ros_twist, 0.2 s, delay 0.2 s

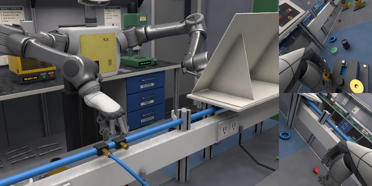R 793 -354 142, 0 0 -100, 95 32 0, 32, tips 15 26 134, 26 75 136, 7 75 136, -11 43 71. L 714 148 84, 0 0 -100, -72 69 1, 17, tips 16 -34 134, 26 -68 136, 6 -66 134, -11 -45 61. Camera 1452 -762 501, -76 59 -27, 62 79 -2

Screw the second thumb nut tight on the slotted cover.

right_twist: {linear: {x: 0.000, y: -0.001, z: 0.000}, angular: {x: 0.00, y: 0.00, z: 0.00}}
right_gripper: {position: 0.033}
right_thumb: {thumb_x: 0.000, thumb_y: 0.000, thumb_z: 0.000}
right_index: {index_x: 0.000, index_y: 0.000, index_z: 0.000}
right_middle: {middle_x: 0.000, middle_y: 0.000, middle_z: 0.000}
right_ring: {ring_x: 0.000, ring_y: 0.000, ring_z: 0.000}
left_twist: {linear: {x: 0.004, y: -0.007, z: 0.001}, angular: {x: 0.00, y: 0.01, z: -1.22}}
left_gripper: {position: 0.002}
left_thumb: {thumb_x: 0.000, thumb_y: -0.005, thumb_z: 0.000}
left_index: {index_x: 0.000, index_y: 0.000, index_z: 0.000}
left_middle: {middle_x: 0.000, middle_y: 0.000, middle_z: 0.000}
left_ring: {ring_x: 0.000, ring_y: 0.000, ring_z: 0.000}
